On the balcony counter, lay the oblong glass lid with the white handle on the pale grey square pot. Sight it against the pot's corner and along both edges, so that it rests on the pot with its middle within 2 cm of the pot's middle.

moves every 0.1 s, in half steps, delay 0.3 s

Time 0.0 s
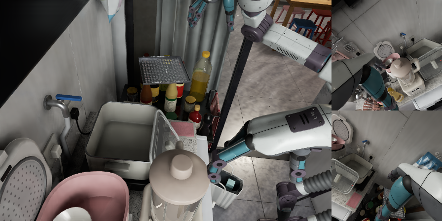C543 R545596468500600500400500507119t521487652i530630654m506630655e615623534 L542592311500600500600500493119t521514652i530370654m506370654e617629264

hold
R499508491503496503500e506498506
R497520480508490507500e515492516
R496534464514484514500e522488523
R497548450517478517500e525486526
R494554440519476519500e523484523
R493556438520474520500e511496510
R493554438520474520500e498512499 Le503494499
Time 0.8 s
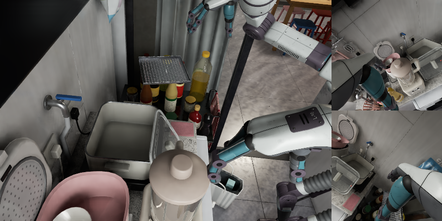C543 R544601463493599508400493498119t521486652i530630654m506630655e618621537 L542592311500600500600500493119t521514652i530370654m506370654e618629264

R495560437519474519500e491526495
R496560435519474519500
R496562435519474519500
R494562434520474520500t500503501i500497501m500496500
R494560434520474520500t500507501i500493501m500493500
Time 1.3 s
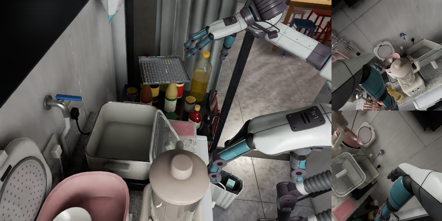C543 R542618445469592524407477470119t521486652i530630654m506630654e619623538 L542592311500600500600500493119t521514652i530370654m506370654e618629264

R496560435520476520500t500510501i500490501m500490500e483526483
R496560435519476519500t500510500i500490500m500489500e485524484
R493562436519474519500t500510500i500491500m500489500
R488560438520474520500t500510500i500490500m500489500
R488566440521474518500t500511500i500490500m500490500
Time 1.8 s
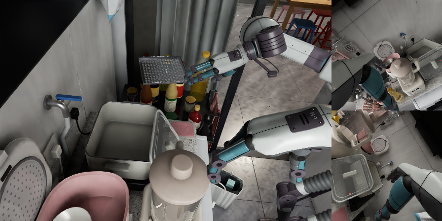C543 R539632430449581531421470447105t522495653i530620655m506621654e615629534 L542592311500600500600500493119t521514652i530370654m506370654e617629264

R489564441521474518500t500511500i500490500m500490500
R491564443520474520500t500511500i500490500m500489500e488532485
R491564443520474520500t500502500i500499500m500499500e490530486
R491560448520474520500t501513499i500492499m500496499e492530487
R489554454520474520500t500501500i500498500m500498500e495528492
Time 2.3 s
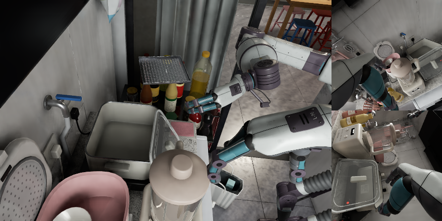C543 R535650411427562530444471423068t522513653i530602655m506602654e609639528 L542592311500600500600500493119t521514652i530370654m506370654e617629264

R489558460519474519500t500502500i500496500m500495500e499530496
R489552464519474519500t500508500i500494500m500496500
R489548471520474520500t501519497i500487498m500494499
R489548477521474518500t500498500i500501500m500500501
R485540484521474518500m500502501
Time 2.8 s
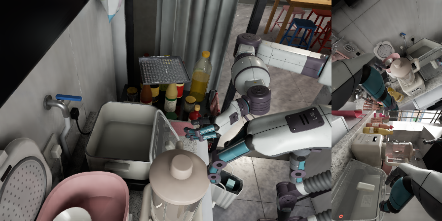C543 R532662400413544522466478409059t522519653i530598655m506598654e608646525 L542592311500600500600500493119t521514652i530370654m506370654e617629265

R481536489519474518500
R482528496515478516500
R487520502512484513500
R490512503508490507500
hold
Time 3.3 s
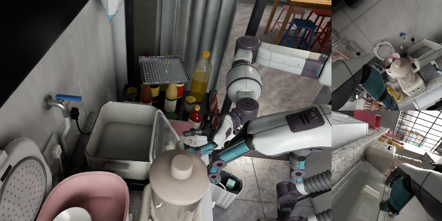C543 R528673393403523506493494400058t522519653i530597655m506597655e610651527 L542592311500600500600500493119t521514652i530370654m506370654e617629264

R500498500500498500500
R500498500e497492501
hold
hold
hold
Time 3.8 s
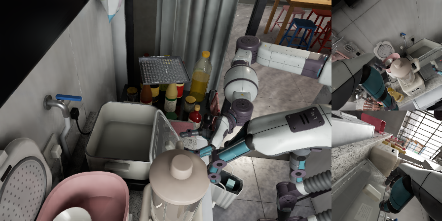C543 R527675394402520502498497400058t522519653i530597655m506597655e611651528 L542592311500600500600500493119t521514652i530370654m506370654e617629264

hold
R491514501
R480526503
R469534504
R465536502
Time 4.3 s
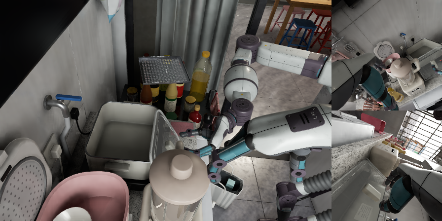C543 R526675394402520502498497400058t522519653i530597655m506597655e610650528 L542592311500600500600500493119t521514652i530370654m506370654e617629265

R469532504
R477524505t500503500i500498500m500498500
R484514503t500507500i500495500m500494500
R491508501t500510500i500491500m500491500
R496504501t500511500i500490500m500490500
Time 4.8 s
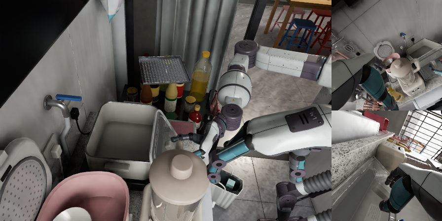C543 R518684395402520502497497400057t522519653i530597655m506597655e610657526 L542592311500600500600500493119t521514652i530370654m506370654e617629265

Rt500510500i500489500m500489500
Rt501510500i500489500m500489500
Rt501509500i500494500m500494500
Rt501499500i500498500m500498499
Rt502511497i500492498m500495498
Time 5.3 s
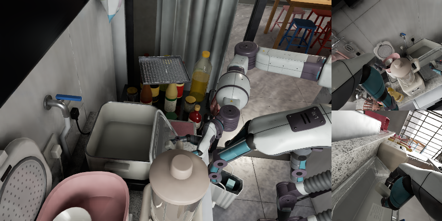C543 R517685395402520502497497400031t520532653i530584655m506583655e610657526 L542592311500600500600500493119t521514652i530370654m506370654e617629265

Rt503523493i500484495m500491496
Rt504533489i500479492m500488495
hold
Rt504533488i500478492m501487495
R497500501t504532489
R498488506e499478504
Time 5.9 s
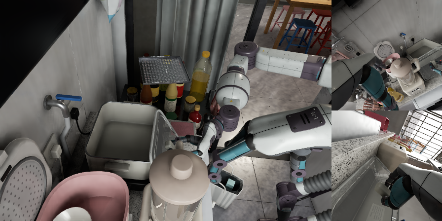C543 R517685395402520502498497400026t521534653i530580654m506581655e610658526 L542592311500600500600500493119t521514652i530370654m506370654e617629265

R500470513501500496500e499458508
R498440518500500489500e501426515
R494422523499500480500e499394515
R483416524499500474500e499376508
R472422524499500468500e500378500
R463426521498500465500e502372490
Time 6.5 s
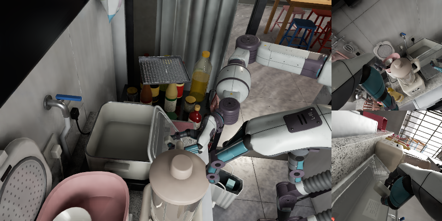C543 R516677398403525502497497400026t522534653i531580654m506580655e610649528 L542592311500600500600500493119t521514652i530370654m506370654e617629265

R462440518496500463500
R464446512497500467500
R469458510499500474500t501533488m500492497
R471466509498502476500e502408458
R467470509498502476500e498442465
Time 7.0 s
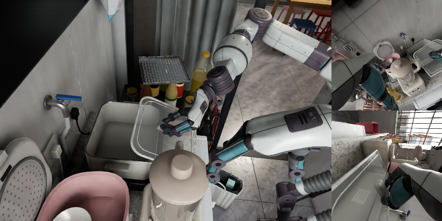C543 R508660403415552501497496400024t523534653i532580655m506577653e610617527 L542592311500600500600500493119t521514652i530370654m506370654e617629265

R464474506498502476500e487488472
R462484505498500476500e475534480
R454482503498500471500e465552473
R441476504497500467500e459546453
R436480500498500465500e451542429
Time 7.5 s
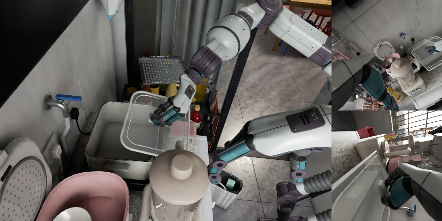C543 R499654405430572500495496400024t522535653i532580655m506578654e608600517 L542592311500600500600500493119t521514652i530370654m506370654e617629265

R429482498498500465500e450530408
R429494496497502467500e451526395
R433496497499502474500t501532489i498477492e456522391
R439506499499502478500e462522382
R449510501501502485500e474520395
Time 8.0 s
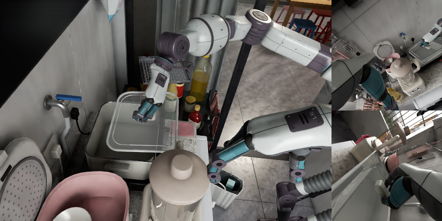C543 R484650406454589498495495400024t522535653i532580655m506578654e598610502 L542592311500600500600500493119t521514652i530370654m506370654e617629265

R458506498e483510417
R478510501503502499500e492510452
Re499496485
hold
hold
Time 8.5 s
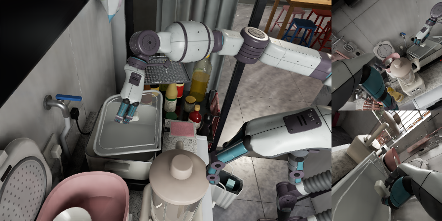C543 R471654405468595496494494400024t520535653i531580655m505579654e589616474 L542592311500600500600500493119t521514652i530370654m506370654e617629265

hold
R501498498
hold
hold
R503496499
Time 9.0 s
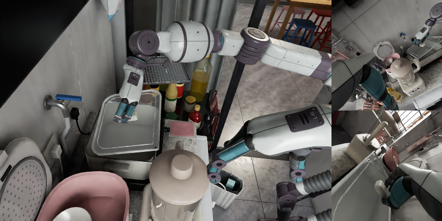C543 R470653405467594497493494400024t520535653i531580655m505579654e589616473 L542592311500600500600500493119t521514652i530370654m506370654e617629264

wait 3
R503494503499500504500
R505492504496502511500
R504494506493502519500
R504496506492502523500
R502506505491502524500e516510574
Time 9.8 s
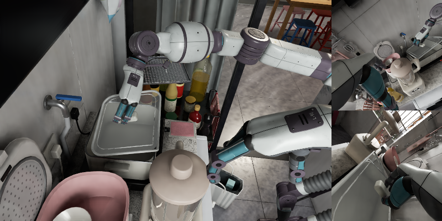C543 R470654405466594497493494400024t520535653i531580655m505579654e589616474 L542592311500600500600500493119t521514652i530370654m506370654e617629264

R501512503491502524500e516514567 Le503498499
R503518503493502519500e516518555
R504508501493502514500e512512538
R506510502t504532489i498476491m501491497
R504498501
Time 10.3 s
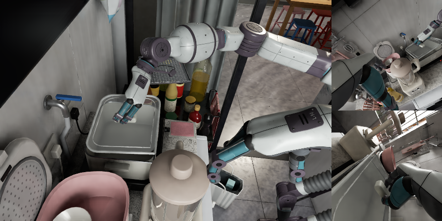C543 R470655406448585493492487401024t520535653i531580655m506579654e593619492 L542592311500600500600500493119t521514652i530370654m506370654e617629264

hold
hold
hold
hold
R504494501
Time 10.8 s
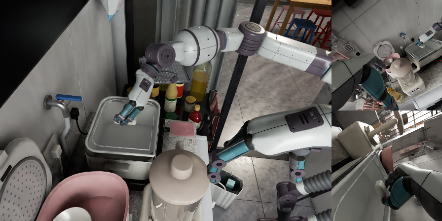C543 R470657406442581491492483402024t520535653i531580655m506579654e595621498 L542592311500600500600500493119t521514652i530370654m506370654e618628264

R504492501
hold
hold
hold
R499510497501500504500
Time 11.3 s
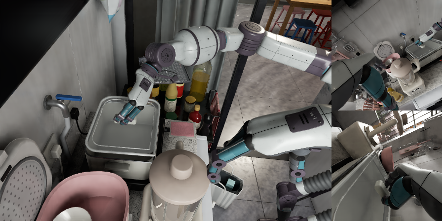C543 R470656407442581491492483402024t520535653i531580655m506579654e595621498 L542592311500600500600500493119t521514652i530370654m506370654e618628264

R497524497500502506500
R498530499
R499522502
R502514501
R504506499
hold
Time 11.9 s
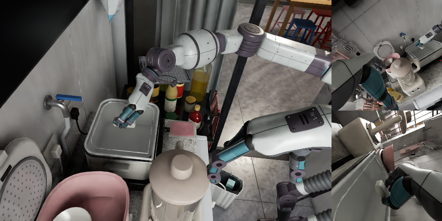C543 R469661406440579491492483402024t520535653i531580655m506579654e595623499 L542592311500600500600500493119t521514652i530370654m506370654e618628264

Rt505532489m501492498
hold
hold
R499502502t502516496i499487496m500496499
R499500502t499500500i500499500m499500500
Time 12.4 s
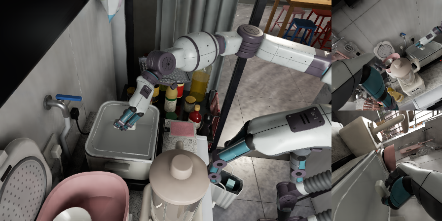C543 R469663406440579491492483402024t521535653i531580655m506579654e595625499 L542592311500600500600500493119t521514652i530370654m506370654e618628264

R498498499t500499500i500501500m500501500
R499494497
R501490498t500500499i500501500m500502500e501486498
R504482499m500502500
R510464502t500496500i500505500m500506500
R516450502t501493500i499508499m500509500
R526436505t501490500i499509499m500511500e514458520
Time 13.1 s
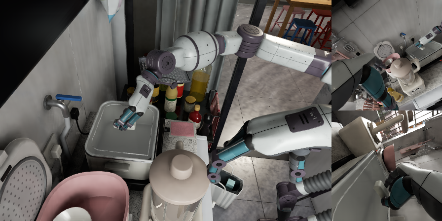C543 R469662406440579491492483402029t520532653i531582655m506580654e595623499 L542592311500600500600500493119t521514652i530370654m506370654e618628264

R537428509t501490500i499510499m500511500e521450531
R550428514t500490500i500510500m500511500e529448542
R558432517t500490500i500510500m500511500e534452548
R556448516t500490500i500510500m500510500e531460545 Le497502501
R546472514i500506500m500506500e524476534
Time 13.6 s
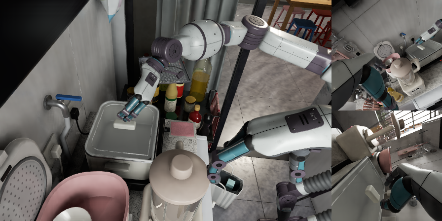C543 R475648407440579491492483402050t521523653i530593654m506593654e598615503 L542592311500600500600500493119t521514652i530370654m506370654e617629264

R523486508
Rt500499500
hold
R501500498
hold
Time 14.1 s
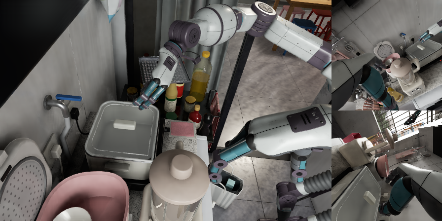C543 R487636411439579491492483402075t521510653i530605654m506606654e605605513 L542592311500600500600500493119t521514652i530370654m506370654e617629264

hold
hold
hold
hold
hold
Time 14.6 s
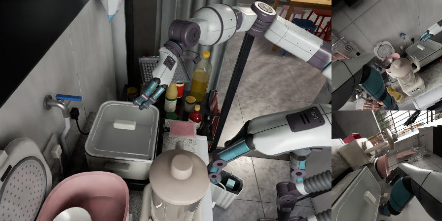C543 R487636410440579491492483402075t521510653i530605654m506606654e605605513 L542592311500600500600500493119t521514652i530370654m506370654e617629264

hold
hold
hold
hold
hold
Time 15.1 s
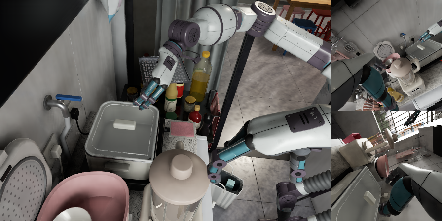C543 R487636410440579491492483402075t521510653i530605654m506606654e605605513 L542592311500600500600500493119t521514652i530370654m506370654e617629264

hold
hold
hold
hold
hold
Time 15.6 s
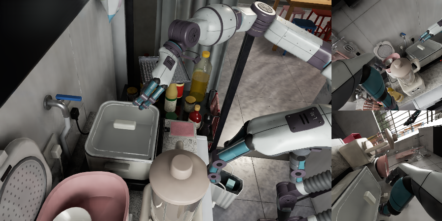C543 R487636410440579491492483402075t521510653i530605654m506606654e605605513 L542592311500600500600500493119t521514652i530370654m506370654e617629264

done
